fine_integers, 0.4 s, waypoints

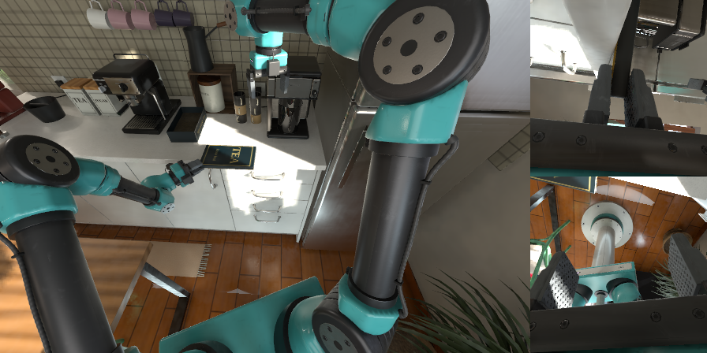R 606 -234 322, 0 0 -100, 0 -100 0, 94. L 684 47 8, 38 -93 1, -1 1 100, 17. Camera 44 -26 589, 63 -22 -75, -33 -94 0
60573,-23400,32177,-31415,0,0,9400,68399,4699,818,15428,2982,3073,1712

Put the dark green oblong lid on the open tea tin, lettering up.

60571,-23405,32165,-31415,-4,8,9400,68398,4696,2759,15496,2997,3090,0
